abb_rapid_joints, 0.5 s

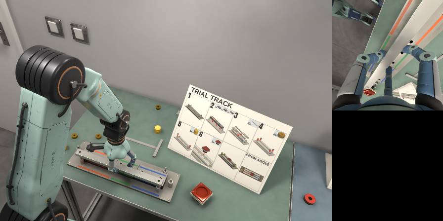R joints 8 16 134 -1 30 -7, 317 -47 90, -8 0 -100, 100 -1 -8, 50, tips 0 -13 148, 36 25 147, -36 25 147. Torso joints 312. Base. Camera -196 -371 1011, 67 20 -71, 34 -94 6
MoveAbsJ [7.6,16.1,133.7,-0.5,30.0,-6.7], vmax, fine, tool0;
g_MoveTo 50.4;
Set_thumb [0.0,-12.8,148.0];
Set_index [36.0,24.5,147.0];
Set_middle [-35.7,24.5,147.1];
Set_torso [312.4];
Set_base [0.0,0.0,0.0];

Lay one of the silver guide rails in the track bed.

MoveAbsJ [7.4,16.8,134.2,-0.5,28.9,-6.5], vmax, fine, tool0;
g_MoveTo 35.5;
Set_thumb [0.0,-2.4,143.3];
Set_index [34.9,17.9,146.6];
Set_middle [-34.8,17.9,146.7];
Set_base [0.0,-0.2,0.0];
